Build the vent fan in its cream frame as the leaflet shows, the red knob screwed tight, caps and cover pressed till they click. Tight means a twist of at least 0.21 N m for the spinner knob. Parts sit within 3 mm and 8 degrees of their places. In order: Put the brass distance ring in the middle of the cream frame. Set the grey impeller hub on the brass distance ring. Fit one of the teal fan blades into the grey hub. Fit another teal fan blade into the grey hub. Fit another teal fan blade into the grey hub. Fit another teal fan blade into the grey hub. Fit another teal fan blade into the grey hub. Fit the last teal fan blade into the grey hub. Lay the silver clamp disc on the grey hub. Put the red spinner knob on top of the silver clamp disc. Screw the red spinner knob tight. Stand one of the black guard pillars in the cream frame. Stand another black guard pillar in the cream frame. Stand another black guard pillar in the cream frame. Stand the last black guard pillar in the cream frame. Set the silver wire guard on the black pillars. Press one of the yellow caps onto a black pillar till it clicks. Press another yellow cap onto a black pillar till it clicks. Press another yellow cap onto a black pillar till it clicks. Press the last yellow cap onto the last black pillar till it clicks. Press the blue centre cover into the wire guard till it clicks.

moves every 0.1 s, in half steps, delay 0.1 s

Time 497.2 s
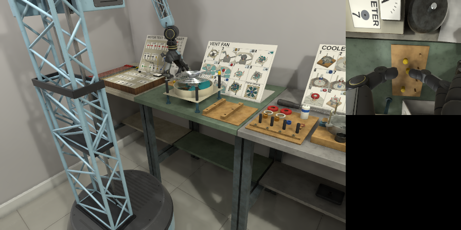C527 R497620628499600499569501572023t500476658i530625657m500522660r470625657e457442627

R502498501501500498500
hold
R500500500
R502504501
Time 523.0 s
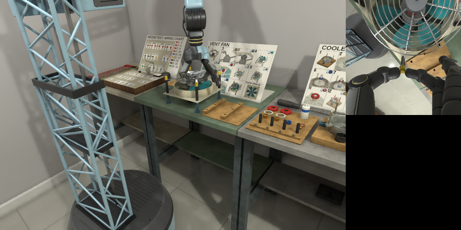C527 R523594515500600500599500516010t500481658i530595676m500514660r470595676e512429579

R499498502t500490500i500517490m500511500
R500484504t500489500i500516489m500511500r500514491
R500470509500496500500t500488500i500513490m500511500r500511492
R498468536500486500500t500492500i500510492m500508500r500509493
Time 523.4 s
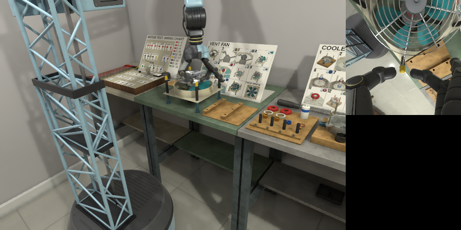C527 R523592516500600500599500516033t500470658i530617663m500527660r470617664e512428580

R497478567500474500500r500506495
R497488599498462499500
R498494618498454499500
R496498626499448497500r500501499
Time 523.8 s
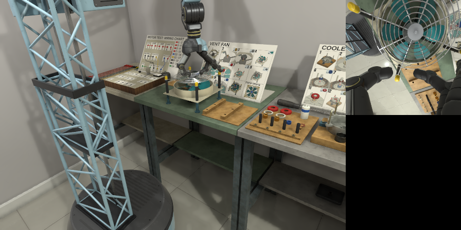C527 R523588531500600500593500536045t500464658i530624657m500533660r470624658e503422588

R494498625501448498500
R494496625501448498500e419488567
R493492627501448498500
R493492627501448498500
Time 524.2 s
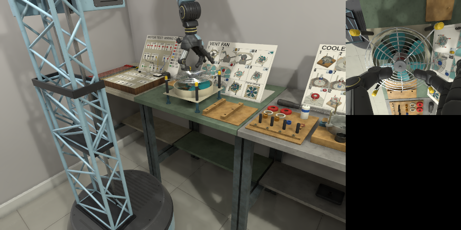C527 R522587557502600500574499568046t500464658i530624657m500533660r470625657e488419603

R494490625501448498500
R499494625501448498500
R503498626502450497500e437500538
R510508625502456497500e445514538
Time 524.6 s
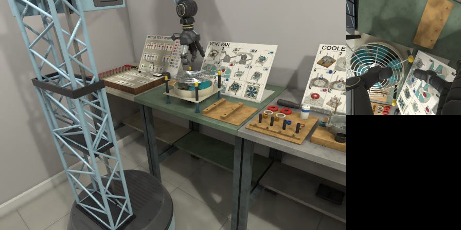C527 R521585583503600501544498590046t500464658i530624657m500533660r470625657e473415612

R516518623502460497500e458528534
R525528619503462499500e469540531
R529534617503464499500e477550528
R532542614504466497500e485560526
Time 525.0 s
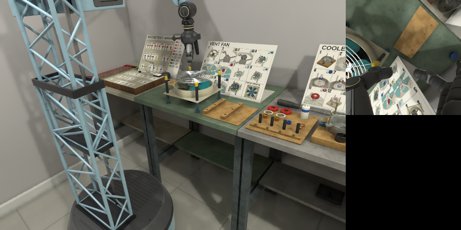C527 R525589608503600503516497599046t500464658i530624657m500533660r470625657e463421620

R530548613504466497500e492564523
R533556608504464497500e500578521
R534560606504464497500e505582516
R531566604504460497500e510584510
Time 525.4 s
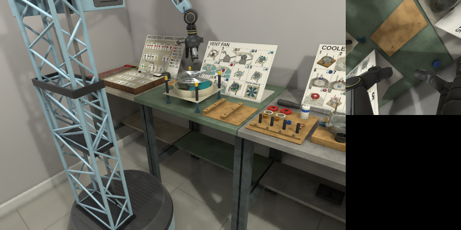C527 R532600631503600504491496599046t500464658i530624657m500533660r470625657e460435625

R527568602504458497500e515590506
R526570601505454498500e521594500
R523568602505452498500
R518562595504454500500
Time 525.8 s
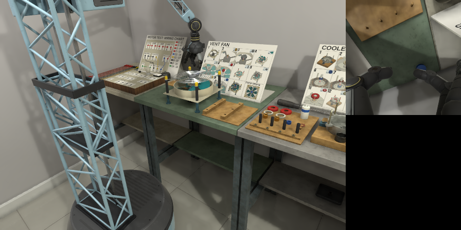C527 R537613652502600506460495592046t500464658i530624657m500533660r470625657e462455627

R513550583504458500500e515584490
R509536565503466499500e508566491
R505526549503474499500
R503514527503486499500
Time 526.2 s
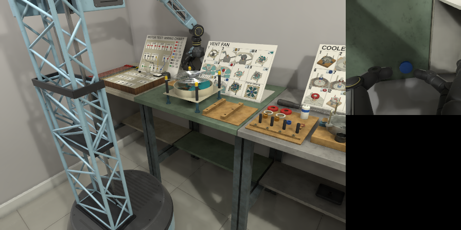C527 R539623668500600506437495577046t500464658i530624657m500533660r470625657e464473626

R502506508
R500500500503500499500
R500498500
R500502500
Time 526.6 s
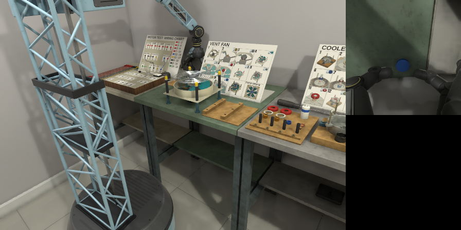C527 R539624671500600508433494574046t500464658i530624657m500533660r470625657e465476625

R502514501
R499524502
R499528502
R499520502
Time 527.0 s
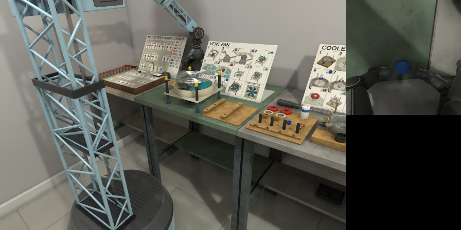C527 R539627671500600508433494574046t500464658i530624657m500533660r470625657e466478624

R500512500
hold
R500500500
hold
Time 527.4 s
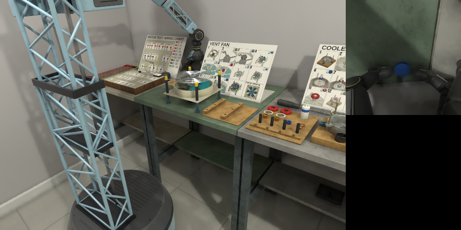C527 R539630671500600508433494574046t500464658i530624657m500533660r470625657e466481623

Rm500498500
Rt500504500m500495500
hold
Rm500495500
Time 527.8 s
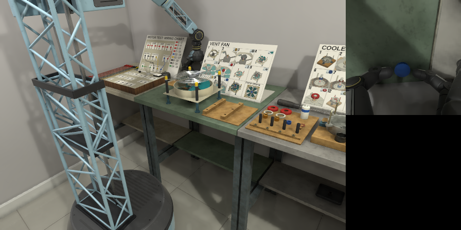C527 R539630671500600508434494574041t500465658i530624657m500530660r470625657e466481623

Rt500505500m500495500
Rt500505500m500495500
Rm500495500
Rt500504500m500495500
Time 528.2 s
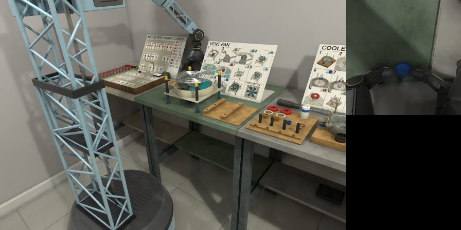C527 R539630671500600508434494574030t500470658i530624657m500524660r470625657e466481623

Rt500499500m500499500
Rt500502498i500497502m500495497r500497503
Ri500494505m500495497r500493506
Rt500504499i500494505m500494498r500493506
Rt500504499i500495504
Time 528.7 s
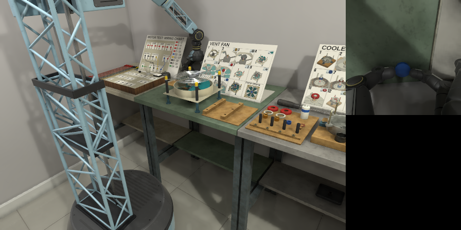C527 R539630671500600508434494574029t500470658i530620661m500523660r470620661e466481623

Ri500494505m500493498r500494504
Rt500505498i500493505m500492497r500494505
Ri500506495r500506495
Ri500506495r500506495
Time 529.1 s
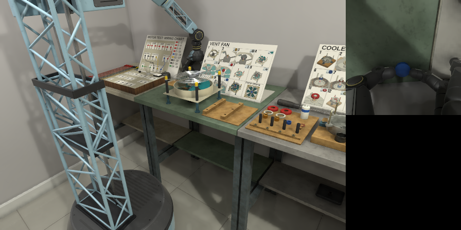C527 R539629671500600508434494574029t500471658i530613666m500523660r470615665e466481623

Rr500502498
Ri500505496r500502498
Rr500503498
Rr500503498
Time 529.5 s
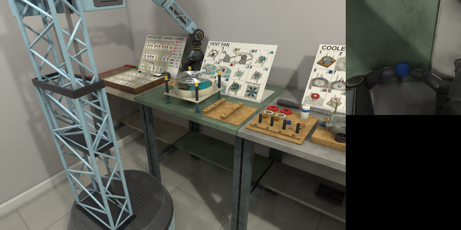C527 R539629671500600508434494574029t500471658i530622659m500523660r470615665e466481623

Ri500503498
hold
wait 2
R500494500
R498488499
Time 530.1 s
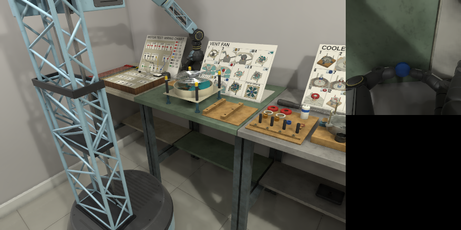C527 R539629671500600508434494574029t500471658i530625656m500523660r470617664e466481623

R497482498
R496484495
R499488497
hold
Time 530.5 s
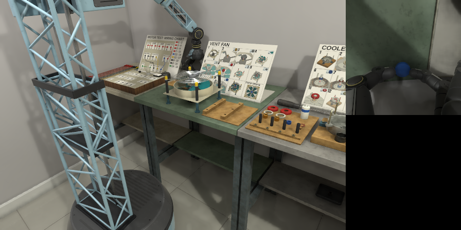C527 R538627671500600508434494575029t500471658i530625656m500523660r470617664e466478624

hold
hold
R497488477500512500500
R492472452500524500500e486448513
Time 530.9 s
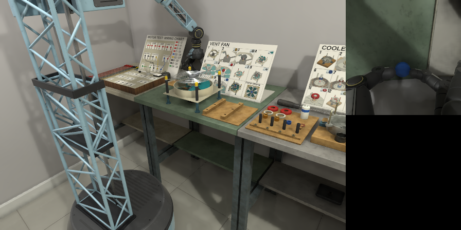C527 R539626671500600508434494574029t500471658i530625656m500523660r470617664e466477624

R487454424500538500500e481416514
R483444408500546500500e483404514
R482438398500552500500e487400507
R479438394497550501500
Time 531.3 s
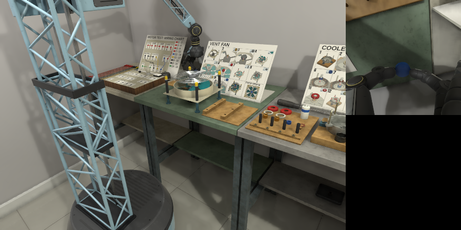C527 R536618657502600509453493588029t500471658i530625657m500523660r470617664e463462627

R479438394497544501500
R482436396497536501500
R487436392499530502500e512414479
R490440391499526502500
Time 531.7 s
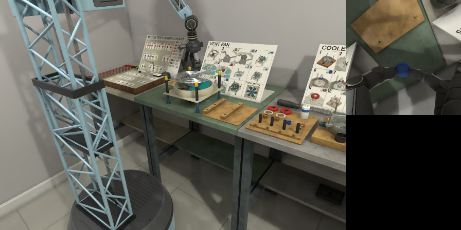C527 R532605636505600508483493598029t500471658i530625657m500523660r470617664e463441625

R490444391497524501500
R490446391496522503500e526432466
R490452387499522502500e526440466
R489460384499524502500
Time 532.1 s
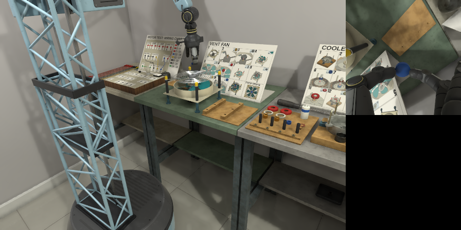C527 R530594614506600507500493600029t500471658i530625657m500523660r470617664e468425618

R487468380497526501500
R487474380497528501500e534466464
R485480379499528502500e534478468
R484484381499528502500e532488472
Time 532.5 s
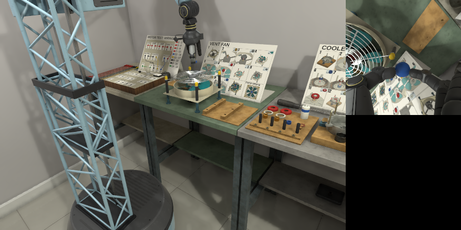C527 R527586589507600505519494598029t500471658i530625657m500523660r470617664e475415610

R482488380499528502500
R482492380497528501500
R484502390500526500500
R487512405500522500500
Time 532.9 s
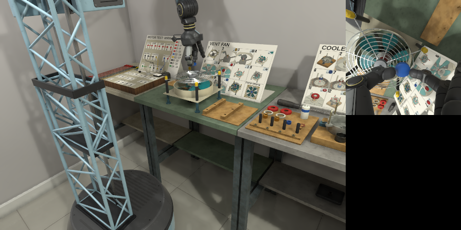C527 R524584565507600504538494592029t500471658i530625657m500523660r470617664e482413605

R490522440499514502500
R498526471497506501500
R498518492
R498506499
